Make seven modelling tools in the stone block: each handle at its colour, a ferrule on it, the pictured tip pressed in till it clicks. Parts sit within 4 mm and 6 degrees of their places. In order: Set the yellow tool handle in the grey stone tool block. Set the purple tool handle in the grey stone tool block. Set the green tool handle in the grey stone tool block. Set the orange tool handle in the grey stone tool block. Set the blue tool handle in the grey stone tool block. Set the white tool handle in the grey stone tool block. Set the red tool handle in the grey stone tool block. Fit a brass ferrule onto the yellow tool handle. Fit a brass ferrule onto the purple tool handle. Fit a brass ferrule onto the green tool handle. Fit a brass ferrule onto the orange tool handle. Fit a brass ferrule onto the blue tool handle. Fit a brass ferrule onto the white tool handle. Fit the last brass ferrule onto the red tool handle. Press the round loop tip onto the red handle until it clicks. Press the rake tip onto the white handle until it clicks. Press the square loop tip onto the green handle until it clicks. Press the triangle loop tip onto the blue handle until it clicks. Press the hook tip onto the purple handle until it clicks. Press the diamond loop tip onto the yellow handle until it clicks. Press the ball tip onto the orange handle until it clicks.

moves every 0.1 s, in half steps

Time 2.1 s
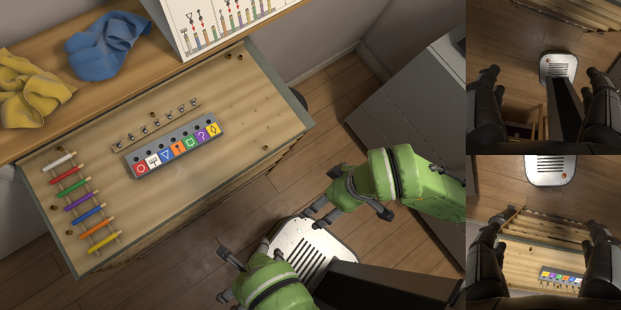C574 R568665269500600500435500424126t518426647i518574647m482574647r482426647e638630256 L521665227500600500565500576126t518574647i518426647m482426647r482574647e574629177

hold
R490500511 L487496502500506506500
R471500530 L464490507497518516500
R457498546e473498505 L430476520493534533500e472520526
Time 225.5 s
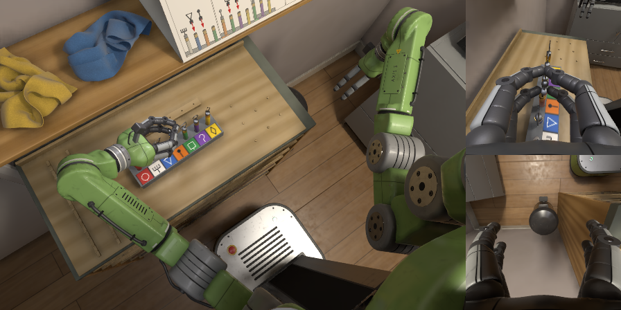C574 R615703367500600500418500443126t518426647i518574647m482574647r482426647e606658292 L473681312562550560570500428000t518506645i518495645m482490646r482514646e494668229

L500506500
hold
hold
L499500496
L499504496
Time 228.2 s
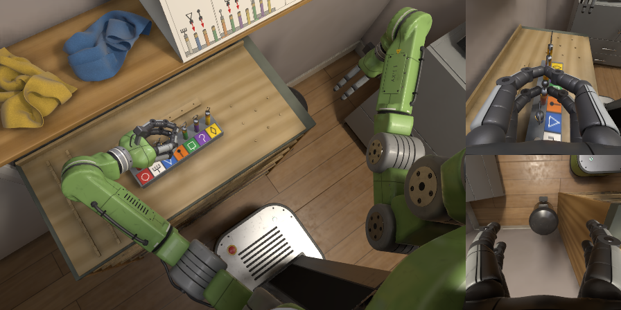C574 R615703367500600500418500443126t518426647i518574647m482574647r482426647e606658292 L473686312562550560570500429000t518506645i518495645m482490646r482514645e494670229

Lt500503500i500498499m500502499r500495499
Lt500510501i500489501m500494501r500502501
Lt500510501i500488502m500493501r500503501
Lt500507501m500494501r500504501
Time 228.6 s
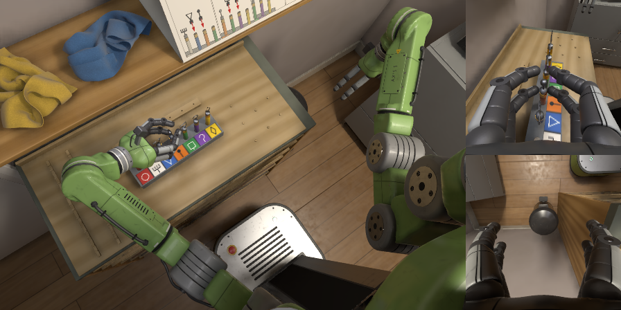C574 R615703367500600500418500443126t518426647i518574647m482574647r482426647e606658292 L473686312562550560570500429014t518516646i518486646m482484647r482515646e494670229

Lm500497500r500502500
Lr500501500
L499496496
L493488489
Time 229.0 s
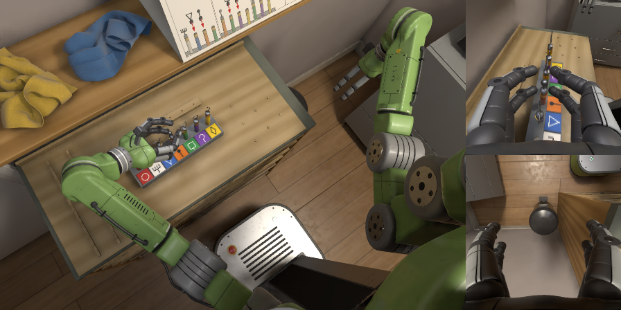C574 R615703367500600500418500443126t518426647i518574647m482574647r482426647e606658292 L473686312562550560570500429017t518517647i518483647m482483646r482517646e494670229

L485476482500498500500
L469462473503494499500m500501500
L455446464506490496500
L447432450509484492500
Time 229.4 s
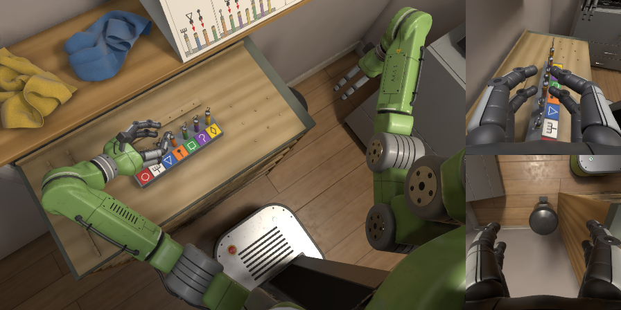C574 R615703367500600500418500443126t518426647i518574647m482574647r482426647e606658292 L465676306559547565574500433017t518517647i518483647m482483646r482517646e492666227

L445424439511480491500
L443426432513478492500
L445434432513478492500
L456450445510482491500
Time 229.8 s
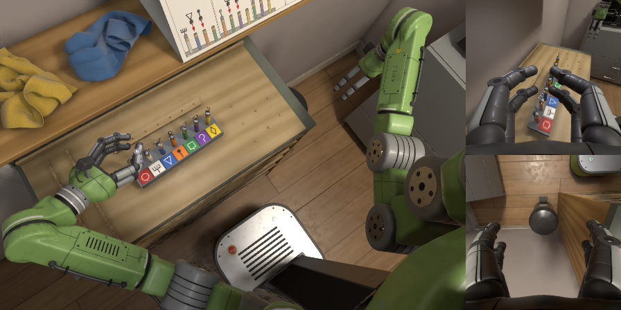C574 R615703366500600500418500443126t518426647i518574647m482574647r482426647e606658292 L453661293550537578584501446017t518517647i518483647m482484646r482517646e491662220

L469466460506488494500
L484484480503494497500
hold
hold
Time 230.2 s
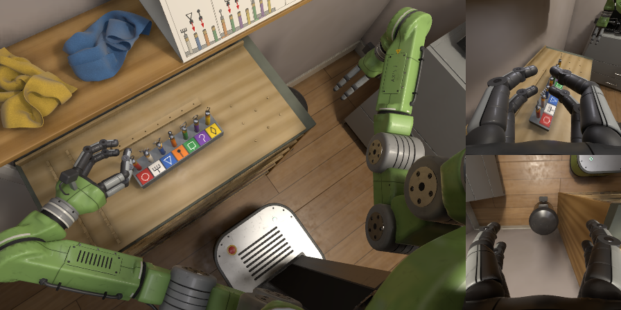C574 R615703367500600500418500443126t518426647i518574647m482574647r482426647e606658292 L450659289548535581586500449017t518517647i518483647m482484646r482517646e490661218

hold
hold
hold
hold
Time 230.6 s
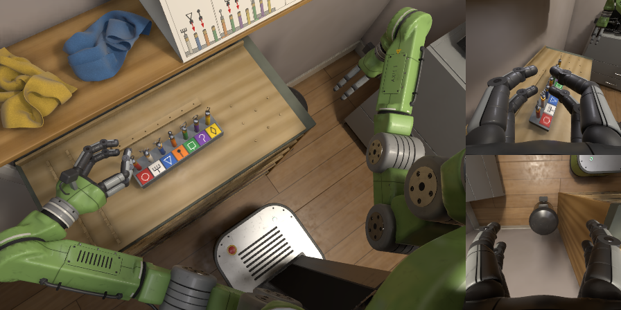C574 R615703366500600500418500443126t518426647i518574647m482574647r482426647e606658292 L450659289548535581586500449017t518517647i518483647m482484646r482517646e490661218

L501498498
hold
hold
hold
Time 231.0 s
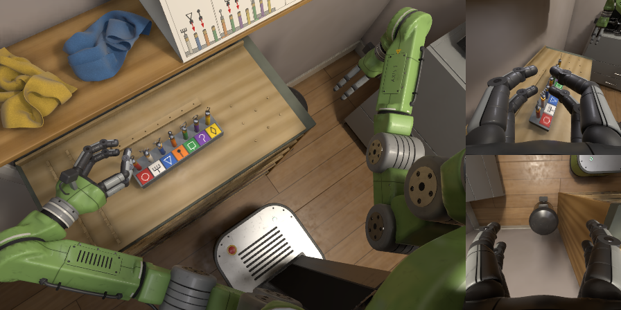C574 R615703367500600500418500443126t518426647i518574647m482574647r482426647e606658292 L450659289548535581586500449017t518517647i518483647m482484646r482517646e490661218

done
